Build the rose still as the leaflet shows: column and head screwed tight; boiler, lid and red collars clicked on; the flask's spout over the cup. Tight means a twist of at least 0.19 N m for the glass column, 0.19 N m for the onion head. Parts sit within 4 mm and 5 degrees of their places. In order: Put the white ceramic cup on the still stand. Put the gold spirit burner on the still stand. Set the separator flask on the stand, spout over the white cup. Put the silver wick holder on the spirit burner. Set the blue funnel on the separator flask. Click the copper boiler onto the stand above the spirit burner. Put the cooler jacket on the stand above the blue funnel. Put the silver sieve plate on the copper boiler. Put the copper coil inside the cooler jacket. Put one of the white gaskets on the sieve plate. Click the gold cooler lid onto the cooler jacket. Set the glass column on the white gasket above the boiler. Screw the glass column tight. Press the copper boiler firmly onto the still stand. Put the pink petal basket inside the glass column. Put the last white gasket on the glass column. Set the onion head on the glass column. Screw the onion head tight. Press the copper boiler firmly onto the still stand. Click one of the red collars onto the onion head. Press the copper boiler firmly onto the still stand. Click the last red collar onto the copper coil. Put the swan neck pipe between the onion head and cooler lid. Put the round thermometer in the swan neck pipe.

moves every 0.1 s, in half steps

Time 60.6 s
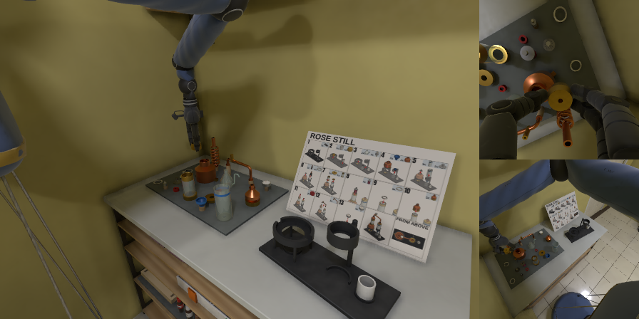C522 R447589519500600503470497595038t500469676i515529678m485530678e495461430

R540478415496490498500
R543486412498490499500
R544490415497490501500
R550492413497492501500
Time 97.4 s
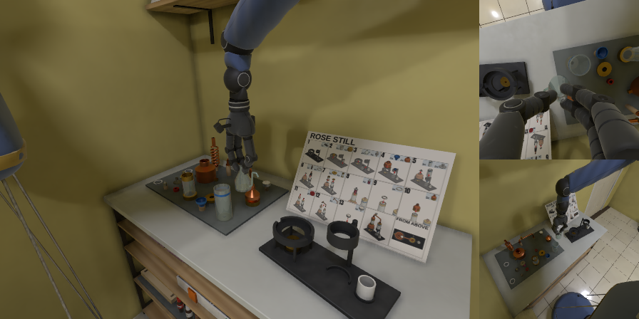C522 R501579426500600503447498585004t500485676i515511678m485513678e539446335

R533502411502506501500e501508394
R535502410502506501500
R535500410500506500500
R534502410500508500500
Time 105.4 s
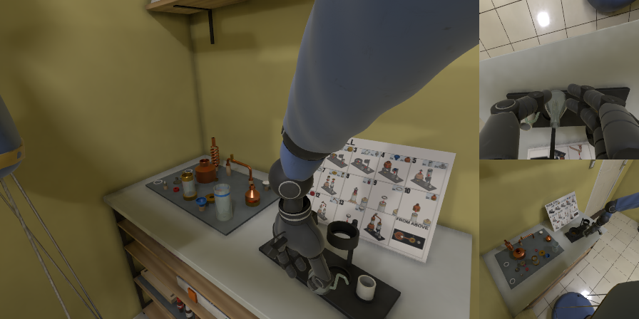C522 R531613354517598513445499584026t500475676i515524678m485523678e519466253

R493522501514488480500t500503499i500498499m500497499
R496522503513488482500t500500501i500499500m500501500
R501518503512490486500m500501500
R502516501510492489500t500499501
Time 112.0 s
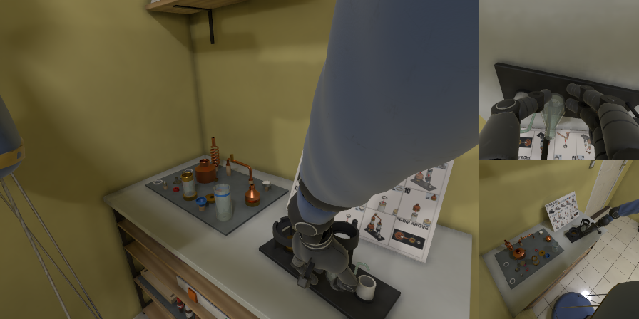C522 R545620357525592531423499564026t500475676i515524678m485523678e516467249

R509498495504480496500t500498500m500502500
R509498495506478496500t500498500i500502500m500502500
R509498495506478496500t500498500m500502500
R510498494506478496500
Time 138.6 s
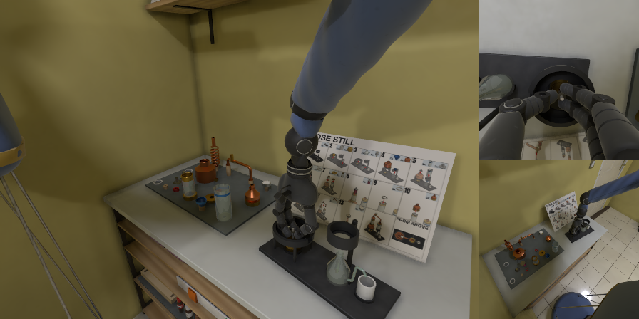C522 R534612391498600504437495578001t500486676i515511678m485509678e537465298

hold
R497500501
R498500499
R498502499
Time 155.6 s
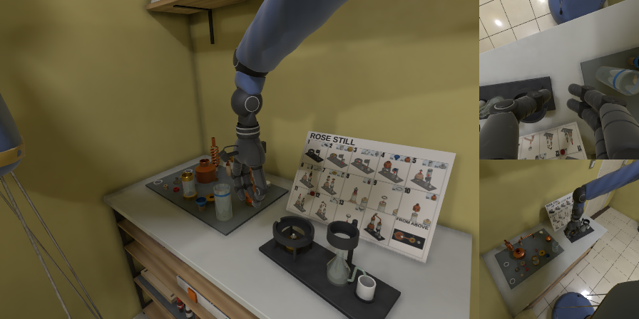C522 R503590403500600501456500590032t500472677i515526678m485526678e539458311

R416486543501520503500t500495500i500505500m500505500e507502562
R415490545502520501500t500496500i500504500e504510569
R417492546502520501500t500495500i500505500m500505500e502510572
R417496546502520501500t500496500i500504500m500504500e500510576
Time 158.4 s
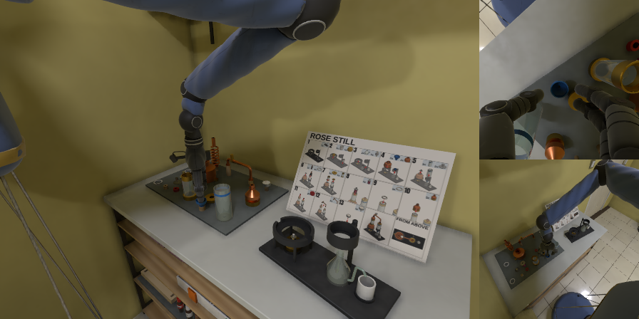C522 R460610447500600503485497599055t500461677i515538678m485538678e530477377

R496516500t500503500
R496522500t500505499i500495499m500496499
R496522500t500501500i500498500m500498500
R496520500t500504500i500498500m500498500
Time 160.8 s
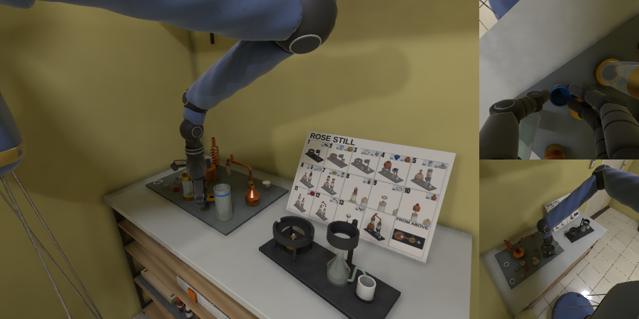C522 R459617447500600503485497599031t500473677i515527678m485526678e529482377

R498490499
R498486499
R497484501
R498476499e502482501
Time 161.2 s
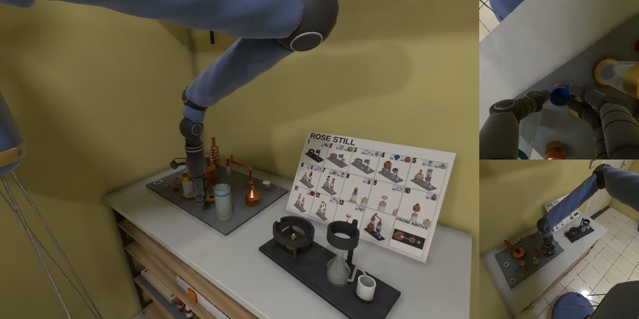C522 R459615447499600503485497599031t500473677i515527678m485526678e529481377

R497466496
R495454497
R496446496
R497438487
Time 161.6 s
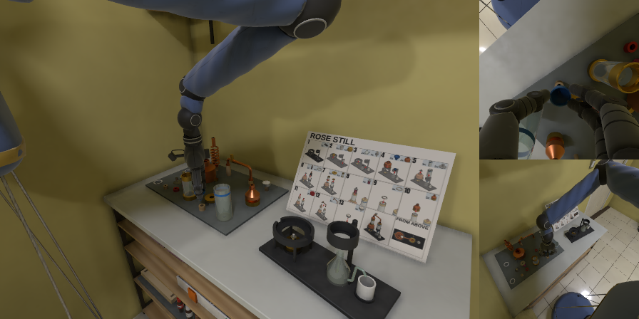C522 R459606446500600504485496599031t500473677i515527678m485526679e530475376

R499434475498500499500e513458478
R502430465e515452470
R503432457e519454458
R511438452
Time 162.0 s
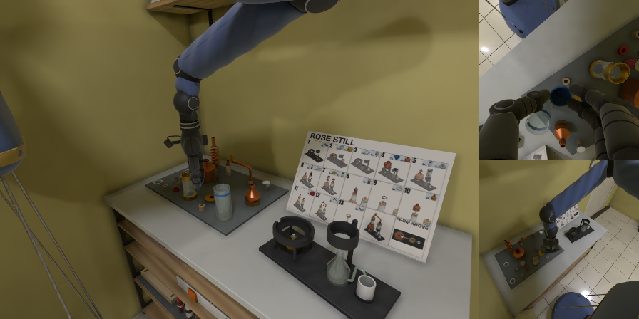C522 R460592439500600504485496599031t500473677i515527678m485526679e533465370

R520446445498498499500
R531458442498496499500
R540466442499494502500
R551476443499492502500e518476400
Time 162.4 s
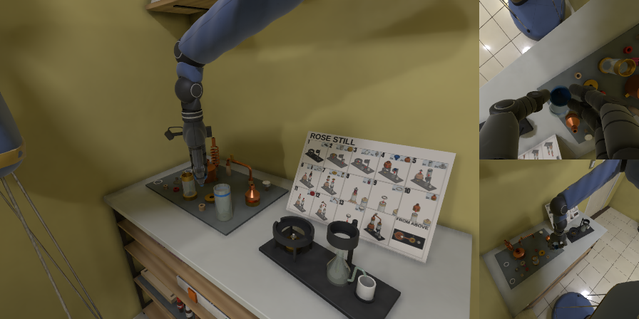C522 R467583427500600504482496598031t500473677i515527678m485526679e538459353

R561484443498492499500
R568490449498492499500
R570496448500490500500
R573492447500490500500
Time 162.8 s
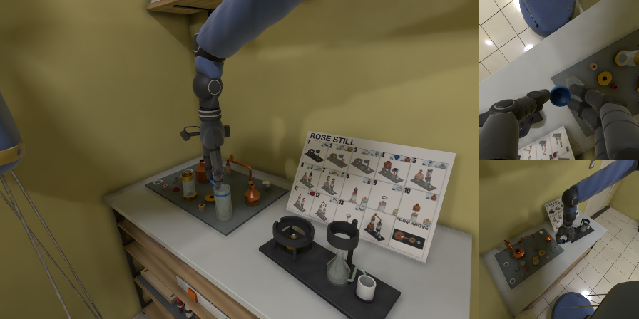C522 R481581416499600504476496597031t500473677i515527678m485526679e540457331

R572492444498490499500e498490396
R570492445498490499500e494490399
R568492444500490500500e490496399
R570488445500490500500e488496403
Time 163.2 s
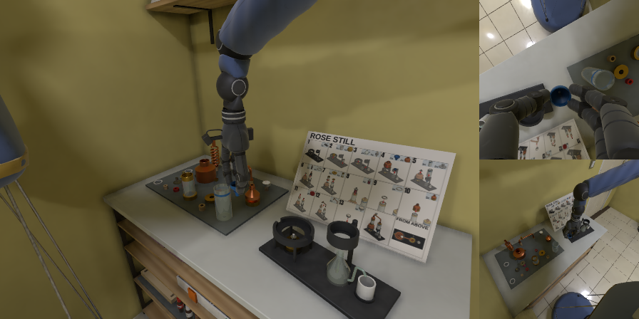C522 R497580403498600504468496595031t500473677i515527678m485526679e539455309

R571490446498490499500e487496409
R569498447499490497500e484502419
R566496448501490498500e481504421
R568490449501490498500e479498425
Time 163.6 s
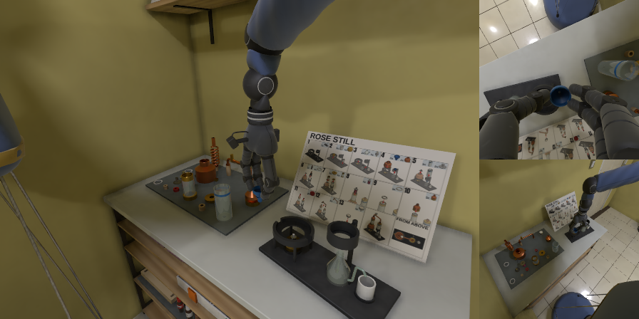C522 R513578392498600504461496592031t500473677i515527678m485526679e536454292

R570494445500490500500e478504422
R569492447500490500500e477506433
R572492449498492499500e481500444
R571496451499494497500e481504448
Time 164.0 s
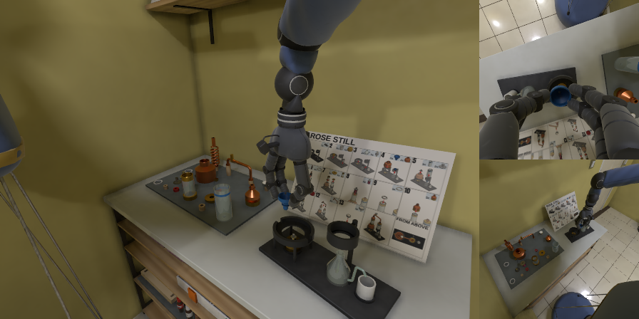C522 R528578381497600504455495589031t500473677i515527678m485526679e531455277

R572494453499494497500
R573496451
R574496454
R567498459
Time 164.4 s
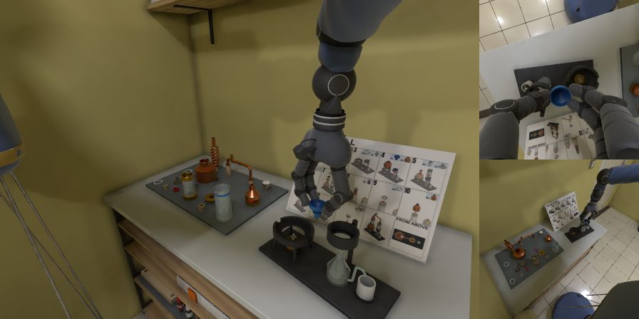C522 R545578370497600504452496588031t500473677i515527678m485526678e527456268

R556504468
R543510477
R529514483
R513514491
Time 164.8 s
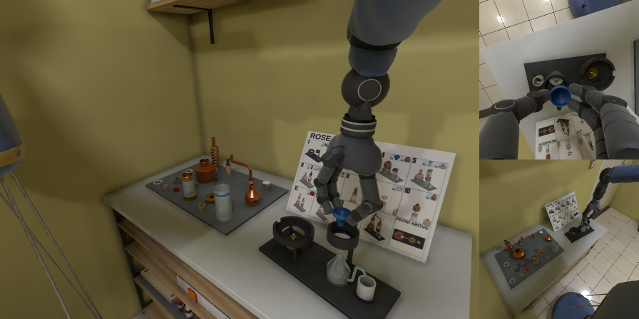C522 R555580365497600503452496588031t500473677i515527678m485526678e526457266

R503514495
R498510499e503498504
R496506498
R497500501
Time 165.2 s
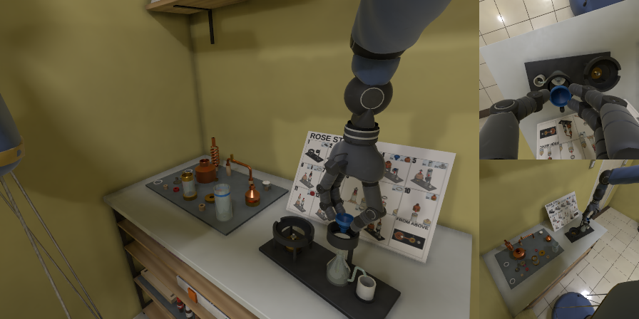C522 R556583364498600503452496588031t500473677i515527678m485526678e526456267

hold
hold
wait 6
R496494500
hold
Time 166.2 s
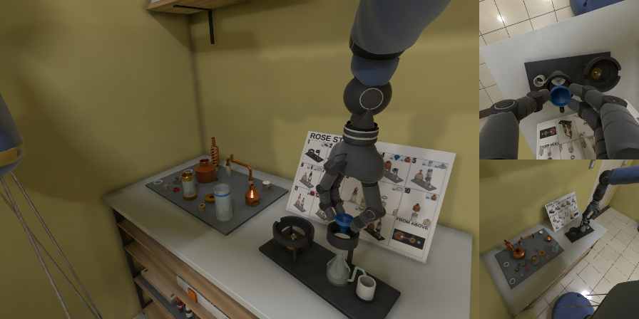C522 R556583364498600503452496588031t500473677i515527678m485526678e527457267

hold
hold
R496500500502500501500
R495504497
R496508496503500499500
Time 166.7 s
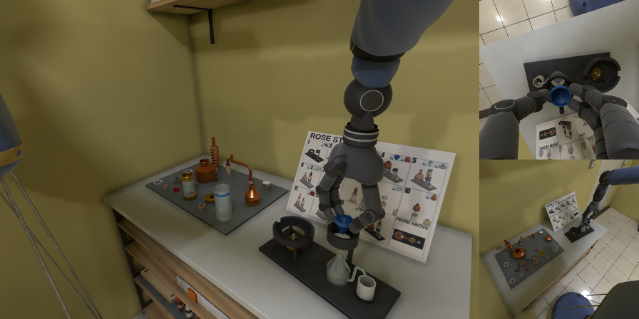C522 R555584364498600504452495588031t500473677i515527678m485526678e526457266

R495508497504500497500
R494508499
R496504500
R497500501501500498500
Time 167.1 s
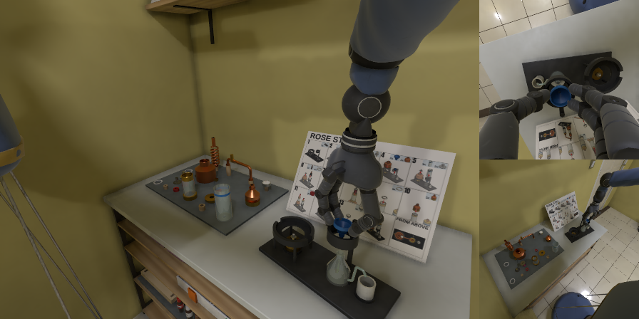C522 R555586364499600505452495588031t500473677i515527678m485526678e526458265

Rt500503499i500498500m500497499
Rt500501500i500499500m500499500
Rt500499500i500501500m500501500
hold
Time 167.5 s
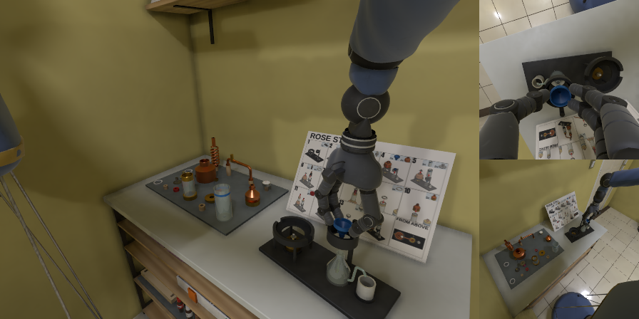C522 R555586364499600506452495588033t500472677i515528678m485527679e525458265

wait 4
Rt500501500
hold
hold
R500498500
Ri500499500
R500498500
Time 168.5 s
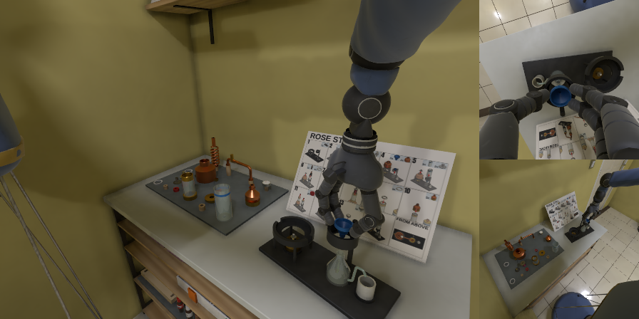C522 R556586364499600506452495588033t500472677i515528678m485527679e526458265

hold
Rm500499500
Rt500501499
Ri500499499
hold
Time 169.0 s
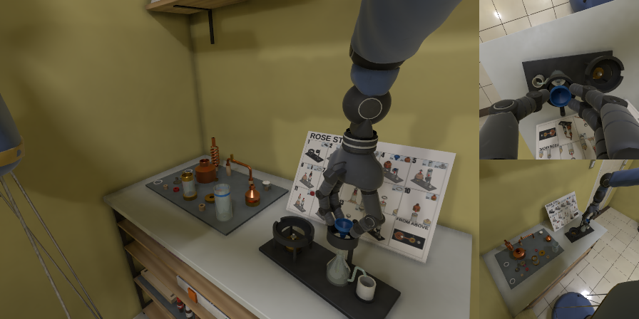C522 R556586364499600506452495588033t500472676i515528678m485527679e526458265

hold
Ri500499500
Rt500501500
hold
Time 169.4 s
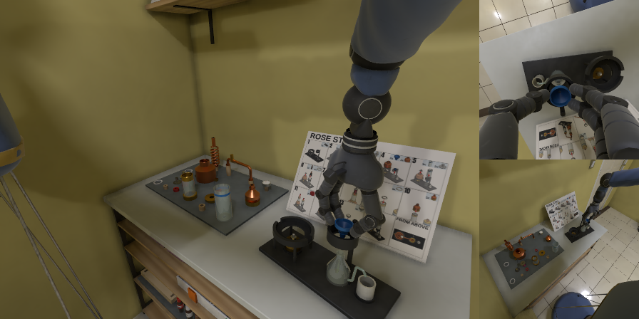C522 R556586364499600506452495588033t500472676i515528678m485527679e526458265

hold
Rm500497499
Rt500503499i500497499m500496498
R496498500501500498500m500496499
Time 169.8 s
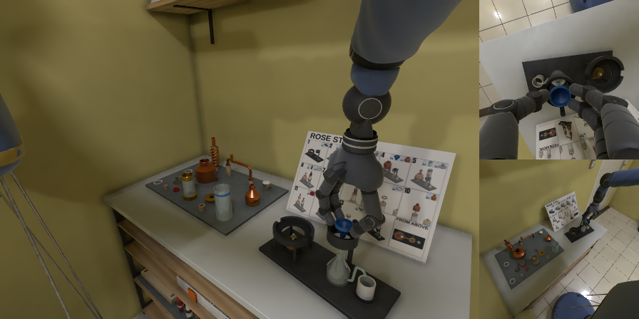C522 R556586364499600506452495588032t500472676i515528678m485526678e526458265

R496498500504500496500
R496498500507500495500i500499500m500498500
R496496498
hold
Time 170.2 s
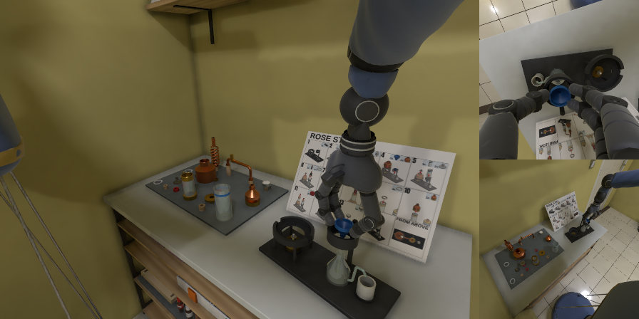C522 R555587364502600509452493587032t500472676i515527678m485526678e524458262

hold
hold
hold
hold
hold
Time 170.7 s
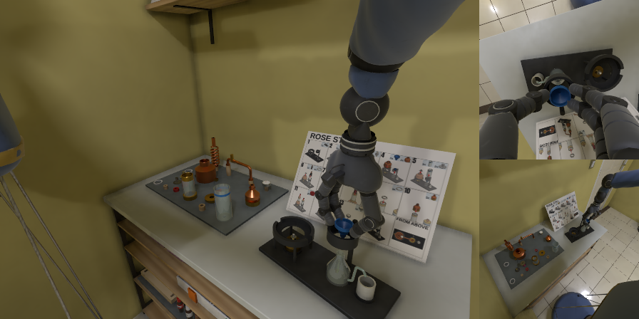C522 R556587364502600509452493587032t500472676i515527678m485526678e524458262

hold
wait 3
R497496501497500501500
R497494501495500502500
hold
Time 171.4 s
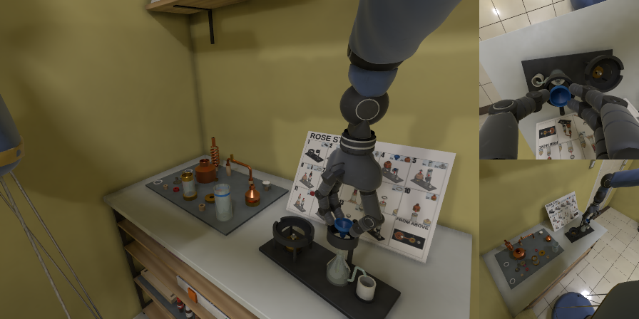C522 R555586364501600507452494588032t500472676i515527678m485526678e525458263

R497496501497500501500
hold
hold
hold
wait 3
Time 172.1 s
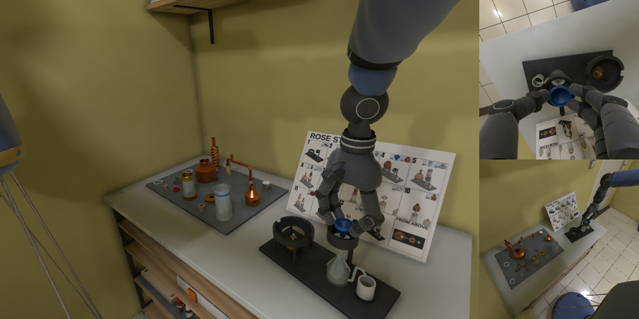C522 R555586364501600506452495588032t500472676i515527678m485526678e525458264

hold
hold
R497496501
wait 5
Rt500501500m500499500
Rt500499500i500499500m500499500
Rt500498500i500502500m500502500
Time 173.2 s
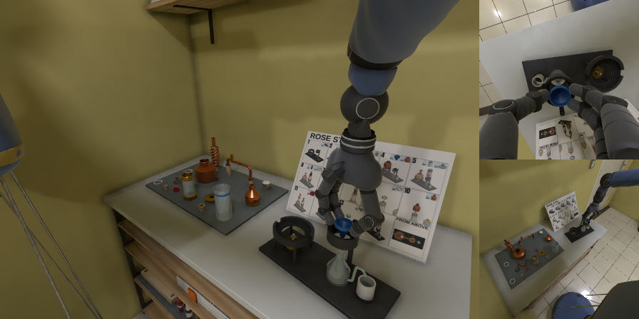C522 R556586364501600506452495588033t500471676i515527678m485526678e525458264

Rt500497500i500503500m500503500
Rt500496500i500505500m500505500
Rt500492500i500508500m500510500
Rt500489500i500512500m500513500
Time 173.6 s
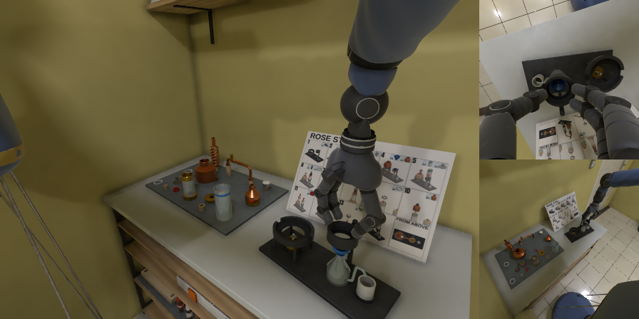C522 R556586364501600506452495588046t500465676i515534678m485533679e525458264

hold
Rt500494500i500506500
hold
hold
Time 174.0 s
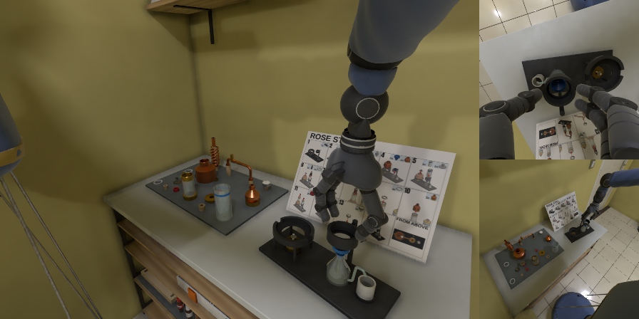C522 R556586364501600506452495588061t500458676i515541678m485541678e525458264

hold
hold
hold
hold
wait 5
